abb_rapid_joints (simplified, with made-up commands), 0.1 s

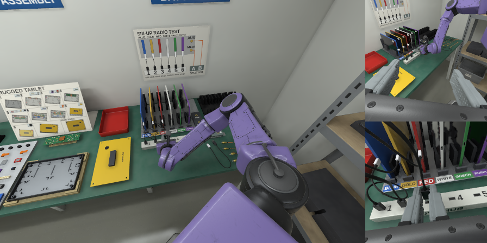R joints 81 50 53 111 -146 -102 -20, 534 -313 882, 77 -47 -43, -52 -86 1, 16. L joints 149 108 40 127 -14 -76 128, 383 217 1186, 13 -95 -29, -98 -8 -18, 94. Torso joints 819. Base. Head -42 47. Camera 110 -53 1535, 50 -46 -73, -67 -74 0
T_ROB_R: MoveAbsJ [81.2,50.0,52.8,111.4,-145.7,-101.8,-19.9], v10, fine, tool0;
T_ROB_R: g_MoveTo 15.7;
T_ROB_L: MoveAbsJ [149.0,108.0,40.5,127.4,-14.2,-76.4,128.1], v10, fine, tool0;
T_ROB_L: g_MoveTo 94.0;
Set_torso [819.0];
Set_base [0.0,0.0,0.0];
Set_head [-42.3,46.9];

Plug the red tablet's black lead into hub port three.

T_ROB_R: MoveAbsJ [78.7,47.3,53.2,106.8,-147.6,-102.5,-17.3], v200, fine, tool0;
T_ROB_R: g_MoveTo 0.0;
T_ROB_L: MoveAbsJ [149.1,107.9,40.6,127.4,-14.0,-76.5,128.3], v10, fine, tool0;
Set_torso [818.1];
Set_base [0.3,0.0,0.0];
